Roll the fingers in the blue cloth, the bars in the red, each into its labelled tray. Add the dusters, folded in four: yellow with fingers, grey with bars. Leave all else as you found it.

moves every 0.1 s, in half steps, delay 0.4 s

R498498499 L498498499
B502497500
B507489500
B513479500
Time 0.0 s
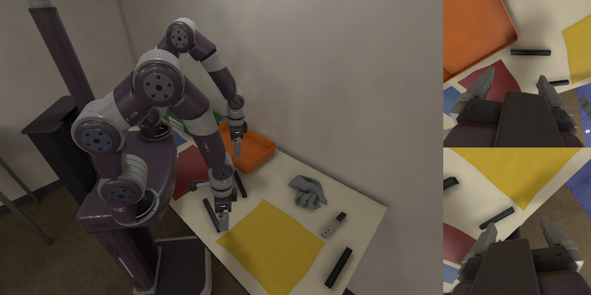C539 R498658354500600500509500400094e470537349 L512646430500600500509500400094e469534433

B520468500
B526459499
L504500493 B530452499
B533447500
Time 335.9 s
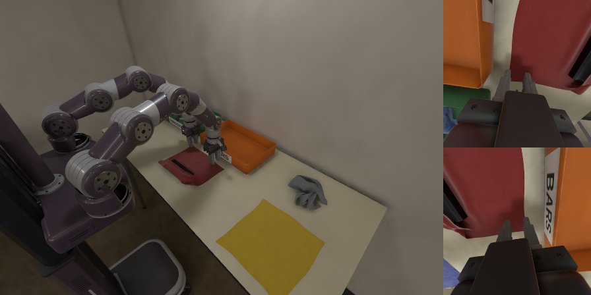C539 R487683449500600500572500569028e458577409 L456683485500600500428499431028e413578458

R496504499 L499504498
R496504499 L498502499
L498502499
hold
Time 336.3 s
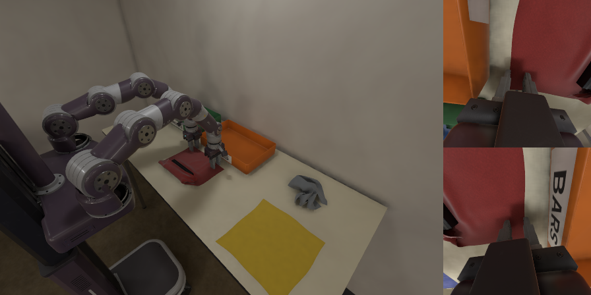C539 R488691450499600500572500569028e459583410 L456690485499600499428499431028e415584458

R499504498500500500494 L498502499500500500495
hold
hold
L497502497
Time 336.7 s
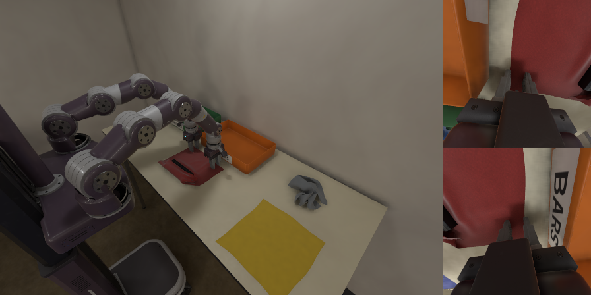C539 R487691450500600500572500569028e459583410 L456691485500600500428500431028e415584458

hold
hold
hold
R497504497500500500504
hold
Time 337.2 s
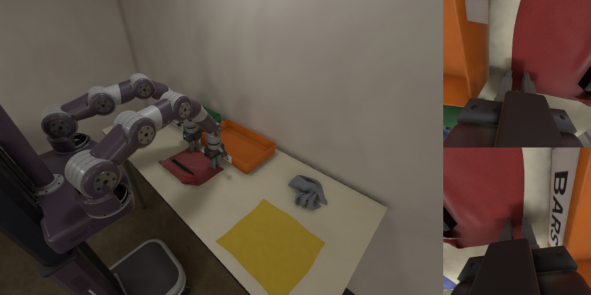C539 R487691450500600500572500569022e459583410 L456691485500600500428500431024e415584458

R497504497500500500497
hold
hold
hold
hold
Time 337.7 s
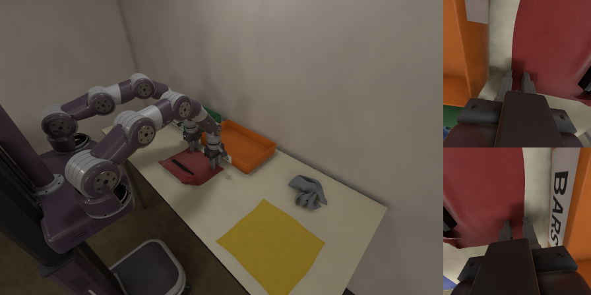C539 R487691450500600501572499569024e459583410 L456691485500600500428500431024e415584458

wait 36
R499504498499500502494 L497502497500500500494
R497504497
R495504495500500500495 L495502497500500500493
R494504492 L493502496
R492504492500500500496 L493502494499500502497
L493502494
R493504494 L493502494500500500497
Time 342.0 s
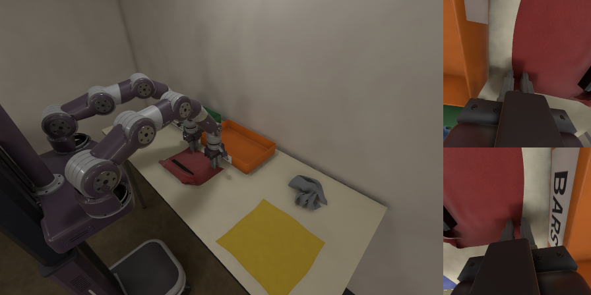C539 R487691450500600500572500569017e459583410 L456691485500600500428500431018e415584458

hold
L496502499500500500507
L496502499
R497504495498500501497
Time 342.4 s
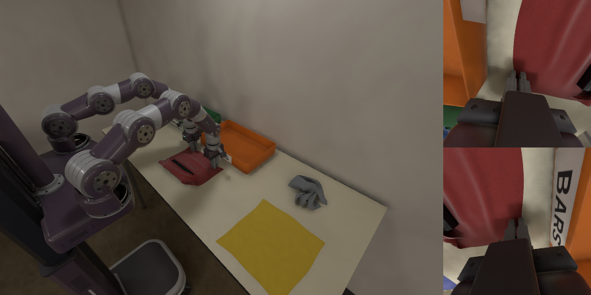C539 R487691449500600501572499569008e459582410 L456691484500600500428500431009e415583458

R495504495 L497502497499500502497
R495504497500500500505 L495502497
R495504497500500500500
L497502497500500500507
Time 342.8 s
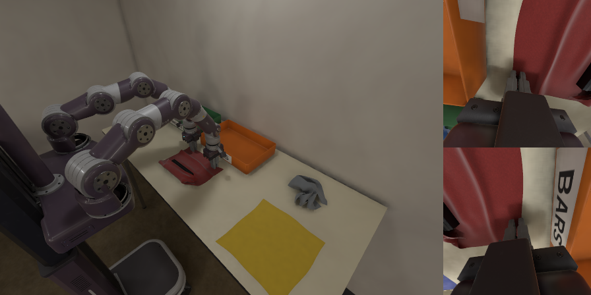C539 R486691449500600501572499569008e459582410 L455691484500600500428501431007e415583458

hold
hold
L497502497500500500495
hold
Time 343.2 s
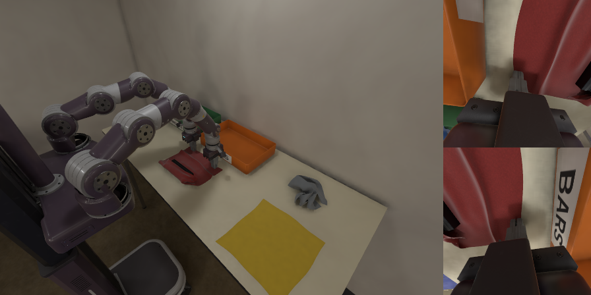C539 R486691448500600500572499569002e459582410 L455691484500600500428500431000e415583458

L496502499
hold
hold
hold
